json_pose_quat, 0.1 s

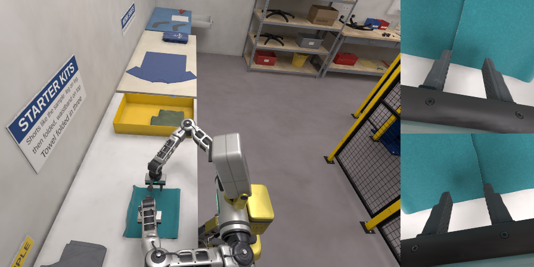R 413 -223 863, 0 -1 -100, 100 0 0, 44. L 415 -4 863, 0 0 -100, -100 0 0, 44. Base. Camera 295 496 2010, -9 -72 -68, -99 3 11
{"right": {"position": [0.413, -0.223, 0.863], "rotation": [0.001, 0.708, 0.706, -0.003], "gripper": 0.044}, "left": {"position": [0.415, -0.004, 0.863], "rotation": [0.001, -0.707, 0.707, 0.002], "gripper": 0.044}, "base": [0.000, 0.000, 0.000]}

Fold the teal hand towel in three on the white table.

{"right": {"position": [0.411, -0.223, 0.861], "rotation": [0.000, 0.708, 0.706, -0.004]}, "left": {"position": [0.413, -0.004, 0.862], "rotation": [0.000, -0.707, 0.707, 0.003]}, "base": [0.000, 0.000, 0.001]}
